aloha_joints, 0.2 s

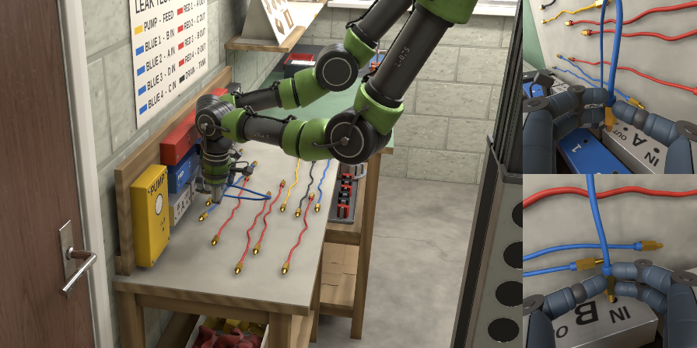R joints -6 30 43 -26 -74 -77, 630 -179 904, 5 26 -96, -2 97 26, 4, tips 0 -11 126, 12 10 130, -12 11 131. L joints -22 18 71 3 -84 -70, 548 -76 982, 2 -71 -71, 8 71 -70, 4, tips 0 11 126, 12 -10 131, -12 -11 130. Torso joints 837. Base. Camera 187 1257 1614, 18 -90 -40, -98 -21 2
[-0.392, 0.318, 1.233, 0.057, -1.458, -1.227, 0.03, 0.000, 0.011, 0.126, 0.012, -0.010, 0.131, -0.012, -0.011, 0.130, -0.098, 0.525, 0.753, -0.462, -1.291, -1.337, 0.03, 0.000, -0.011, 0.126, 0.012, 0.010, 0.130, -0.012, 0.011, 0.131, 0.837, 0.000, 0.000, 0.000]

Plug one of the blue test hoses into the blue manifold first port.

[-0.391, 0.323, 1.226, 0.058, -1.456, -1.228, 0.00, 0.000, 0.002, 0.121, 0.012, -0.001, 0.125, -0.012, -0.002, 0.125, -0.096, 0.537, 0.737, -0.463, -1.271, -1.327, 0.00, 0.000, -0.002, 0.121, 0.012, 0.000, 0.124, -0.012, 0.000, 0.124, 0.837, 0.000, 0.000, 0.000]
